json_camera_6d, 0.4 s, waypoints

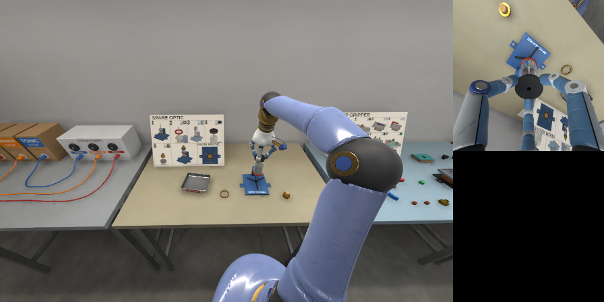R 149 27 675, -1 76 65, -99 9 -11, 41, tips 0 -28 146, 26 14 146, -24 14 146. Base. Camera 1492, 0 -78 -63
{"arm": {"position": [0.149, 0.027, 0.675], "rotation": [0.140, 0.647, -0.749, -0.990, 0.085, -0.112], "gripper": 0.041, "thumb": [0.000, -0.028, 0.146], "index": [0.026, 0.014, 0.146], "middle": [-0.024, 0.014, 0.146]}, "base": [0.000, 0.000, 0.000]}

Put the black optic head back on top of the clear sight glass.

{"arm": {"position": [0.151, 0.033, 0.680], "rotation": [0.140, 0.619, -0.772, -0.990, 0.092, -0.106], "gripper": 0.026, "thumb": [0.000, -0.012, 0.139], "index": [0.006, 0.002, 0.137], "middle": [-0.005, 0.002, 0.137]}, "base": [0.000, 0.000, 0.000]}
